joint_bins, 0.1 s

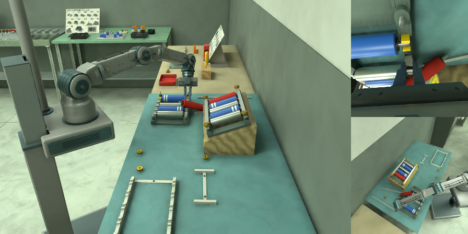R joints -18 79 -14 34 -7 91 -41, 690 83 909, -30 -42 -86, 82 -58 0, 13. Torso joints 613. Base. Camera -189 -1313 1637, 44 77 -46, 86 -51 -3

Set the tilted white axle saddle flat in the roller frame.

127 130 127 126 127 129 129 18 128 128 128 128
